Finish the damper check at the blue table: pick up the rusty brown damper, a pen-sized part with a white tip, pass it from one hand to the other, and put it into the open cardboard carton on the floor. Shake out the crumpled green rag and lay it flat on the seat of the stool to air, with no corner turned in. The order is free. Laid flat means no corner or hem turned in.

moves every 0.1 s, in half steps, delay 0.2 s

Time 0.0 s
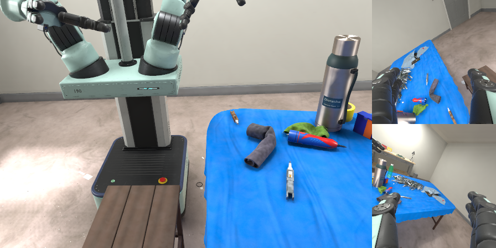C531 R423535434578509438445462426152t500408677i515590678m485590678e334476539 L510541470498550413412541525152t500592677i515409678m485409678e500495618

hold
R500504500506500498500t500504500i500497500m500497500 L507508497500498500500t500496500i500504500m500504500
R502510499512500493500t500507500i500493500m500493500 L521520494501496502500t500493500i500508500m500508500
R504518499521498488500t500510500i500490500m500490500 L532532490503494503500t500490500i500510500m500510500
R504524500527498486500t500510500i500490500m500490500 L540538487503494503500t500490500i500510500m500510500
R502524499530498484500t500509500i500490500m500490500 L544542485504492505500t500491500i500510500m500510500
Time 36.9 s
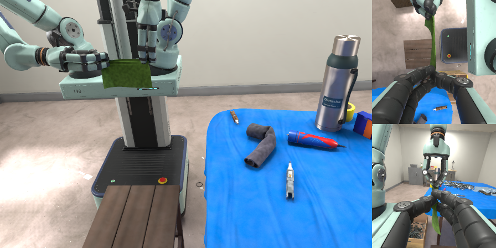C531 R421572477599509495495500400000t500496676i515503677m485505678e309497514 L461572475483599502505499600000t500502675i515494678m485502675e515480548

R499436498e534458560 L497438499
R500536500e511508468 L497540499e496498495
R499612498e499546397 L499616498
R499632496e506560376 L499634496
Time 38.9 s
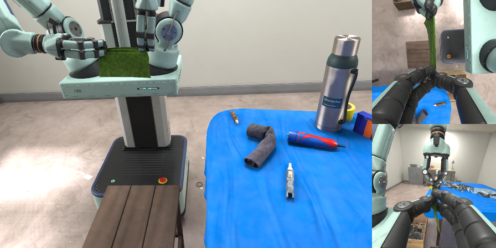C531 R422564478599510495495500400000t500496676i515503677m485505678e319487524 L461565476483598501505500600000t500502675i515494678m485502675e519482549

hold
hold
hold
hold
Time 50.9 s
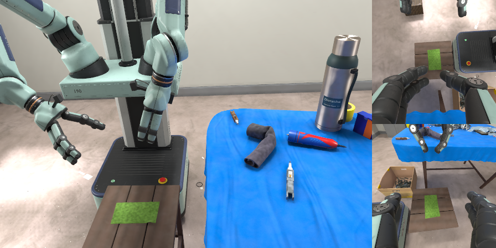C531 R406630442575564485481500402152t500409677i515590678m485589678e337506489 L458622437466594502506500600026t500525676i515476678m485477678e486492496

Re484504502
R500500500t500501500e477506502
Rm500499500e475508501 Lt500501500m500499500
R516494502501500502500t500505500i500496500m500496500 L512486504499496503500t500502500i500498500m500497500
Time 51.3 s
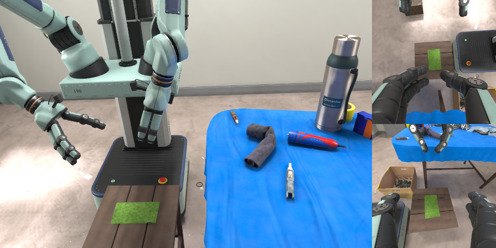C531 R406630442575564485481500402152t500407676i515591678m485591678e336506489 L458622437466594502506500600026t500525676i515476678m485477678e486492496

R540486508502498506500t500508500i500492500m500492500 L531468508500494506500
R570476516501498508500t500510500i500490500m500491500 L553446514500490511500
R591470519502498510500t500510500i500490500m500490500 L567432519499486513500
R598466522502498512500t500510500i500490500m500490500 L573422523499486515500
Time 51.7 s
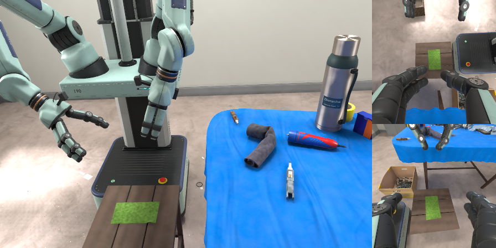C531 R412628443574566486482500402147t500414676i515584678m485584678e336505490 L462617438463593501502500600029t500527676i515475678m485475678e489490498

R601464523502498512500t500507500i500490500m500489500 L575420523499486515500
R600466522501498513500t500506500i500490500m500489500 L580424523499486515500
R600466522501498513500t500505500i500489500m500489500 L581430527499486515500
R601470523502502512500t500506500i500489500m500489500e582476529 L584440528499486515500
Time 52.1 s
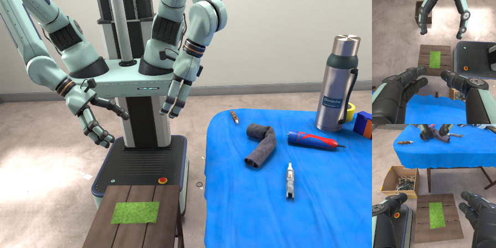C531 R433621447568572489483500401123t500426677i515571678m485571678e350498493 L478601442454588494491502600030t500527676i515474678m485474678e500484513

R597474523504504511500t500507500i500489500m500489500e574482525 L584448530499486515500
R593480524504506511500t500508500i500489500m500489500e575486527 L583456532498486516500
R588482524504510511500t500509500i500489500m500489500e584486534 L582466535497488514500
R589488526507514512500t500509500i500488498m500488497e594490543 L583474537497488514500
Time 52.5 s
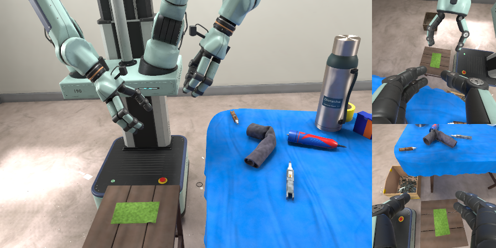C531 R453615452562578490482501402102t500433677i515558678m485558678e368493499 L496588448445583488480501598030t500527676i515474678m485474678e508482525

R585494527508518514500t500509500i500488492m500488491e601494551 L581480538498490511500
R582498529508522514500t500509500i500489488m500489487e606500560 L579486538498490511500
R580500529509524512500t500509500i500490485m500490486e607504566 L580488540496490512500
R576506531509526512500t500509495i500490489m500491490e605512567 L585490542496488512500
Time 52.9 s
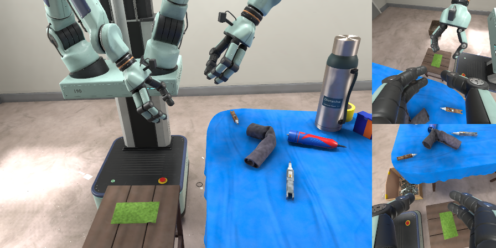C531 R472613458553584488471504404075t500444677i515542673m485542672e388491507 L513582456439577481472502596030t500527676i515474678m485474678e513482532

R572512530509528514500t500510490i500490494m500490495e600520567 L589490543496488512500
R569516529509532514500t500510486i500490498m500491498e600530571 L593492546495488515500
R567518530511534513500t500510486i500494499m500494499 L595492547495488515500
R568516532511534513500t500510492i500496500m500496500 L598492550495486515500
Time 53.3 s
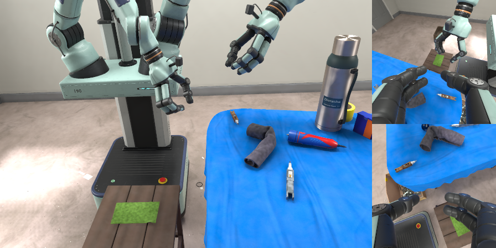C531 R488615464542590485453507412050t500457670i515530660m485530660e410493521 L531580465434570472463502593030t500527676i515474678m485474678e517484532

R570516531509532514500t500509496 L598490550495486515500
R569518529509532514500t500507499m500499500 L593492548495488515500
R569520529509534514500t500506500 L582494541496490512500
R569518529511534513500t500501500 L563494531497492510500
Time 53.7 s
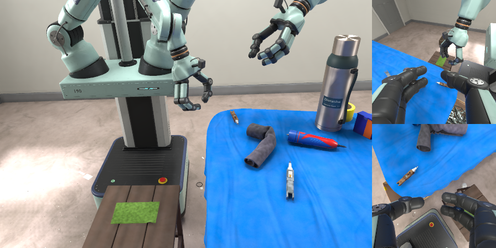C531 R502619471529594484432508427033t500469659i515525660m485525660e431504537 L552577475431561462453501588030t500527676i515474678m485474678e526490529

R567516530511532513500t500502500 L542496520498494507500
R561516526511530513500 L519498510
R559518525509528512500
R552516523508524510500
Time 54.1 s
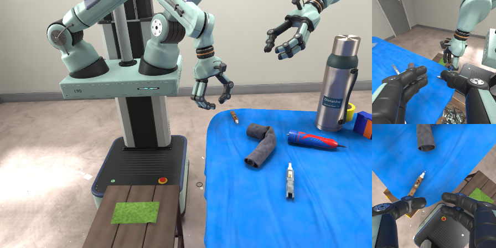C531 R516623477515598487416506447029t500473658i515525660m485525660e446521545 L565576481429556457448500586030t500527676i515474678m485474678e535498528

R546512521507520508500 L500500500
R542510516507520506500e511564457
R535510512506518504500
R528508511506514504500
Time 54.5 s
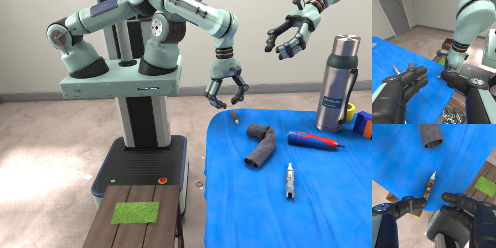C531 R527626482505599490407501463028t500474658i515525660m485525660e453539542 L565576482429556457448500586030t500527676i515474678m485474678e536498528

R515504507
R505502502502502499500
hold
hold
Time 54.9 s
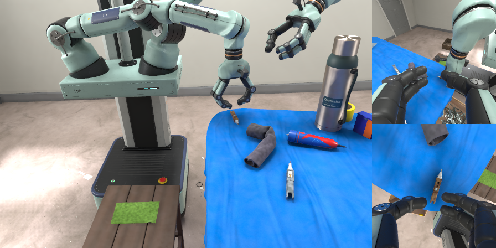C531 R532627484501600493404499471028t500474658i515525660m485525660e454551533 L565576481429556458448500586030t500527676i515474678m485474678e536498528

R502520499500504500500
R501540497500510500500
R501546497500512500500e500522494
R502536499497510499500e501510491
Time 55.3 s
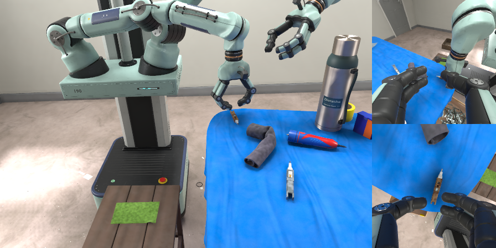C531 R532630484502600493404500473028t500474658i515525660m485525660e454552533 L565576482429556458449500586030t500527676i515474678m485474678e536498528

R502522499497506499500e500506496
hold
hold
hold
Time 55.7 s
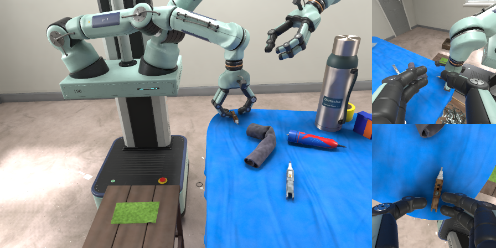C531 R532637484501600492402500479028t500474658i515525660m485525660e454555532 L565576481429556458448500586030t500527676i515474678m485474678e536499528

hold
R500502500
R500508500
R498510501
R498510501
R500498500
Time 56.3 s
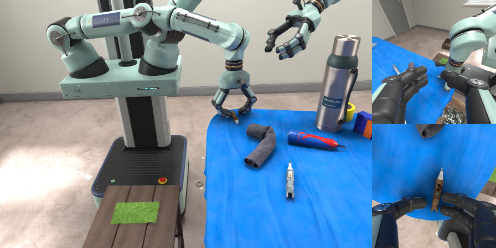C531 R532637484502600492402500479028t500474658i515525660m485525660e454556532 L565576481429556458449500586030t500527676i515474678m485474678e536498528

Rm500501502
hold
hold
hold
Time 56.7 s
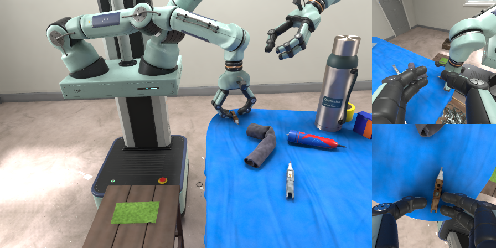C531 R532637484501600492402500479028t500474658i515525660m485524660e454555532 L565576481429556458449500586030t500527676i515474678m485474678e536498528

hold
Rt500503500i500497500m500497500
Rt500505500i500495500m500495500
Ri500495500
Rt500504500i500495500m500495500
Ri500495500m500495500
Rt500503500i500495500m500495500
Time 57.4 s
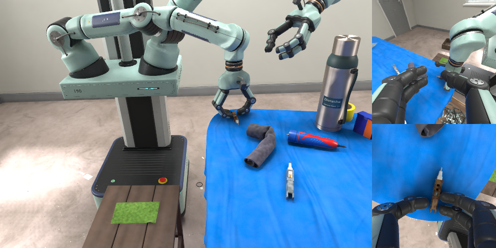C531 R532637484501600492402500479020t500478658i515521660m485520660e454555532 L565576481429556458449500586030t500527676i515474678m485474678e536498528

Rt500503500i500495500m500495500
R500502500t500499500i500499500m500495500
Rt500502498i500498498m500499499
R500504500t500509495i500492496m500494497
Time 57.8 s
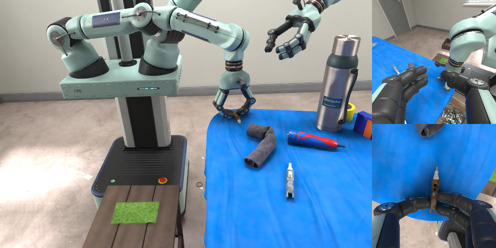C531 R532637484502600492402500479012t500481659i515516661m485515660e454555532 L565576481429556458449500586030t500527676i515474678m485474678e536498528

Rt500515491i500488493m500490494
Rt500516491i500486493m500488494
Rt500516491i500486493m500487493
hold
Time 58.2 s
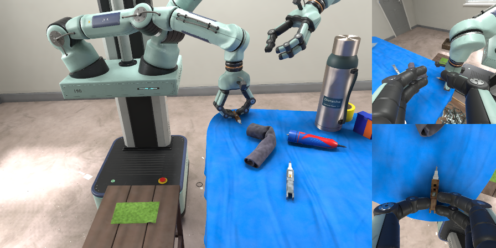C531 R532638484502600492402500479010t500482657i515515660m485514659e454556532 L565576481429556458449500586030t500527676i515474678m485474678e536498528

hold
hold
R500502500
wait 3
R500476500 L495504498
R500450500499498498500 L490510497499502503500
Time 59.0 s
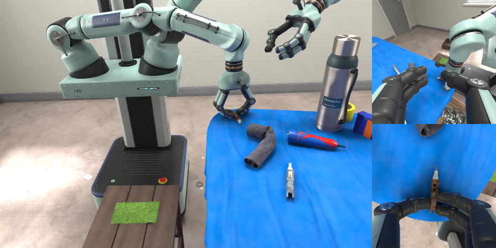C531 R532638484501600492402500479009t500483657i515514659m485514659e454556532 L565576481429556458449500586030t500527676i515474678m485474678e536498528

R499440496498490494500 L490512495
R495452493496482491500 L490512495499502503500
R492468490492476486500 L490512495499502503500
R492482490492472484500 L488512496497502503500
